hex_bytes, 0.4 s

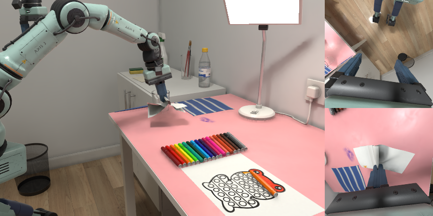R -4 317 1056, 22 97 5, -91 23 -34, 2. L -485 91 1124, 0 100 0, -93 0 37, 94. Camera 425, -1 32 95, 100 3 0

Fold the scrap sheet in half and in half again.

8E869F8A5C9FAB8B5EF7B801800800800800800000
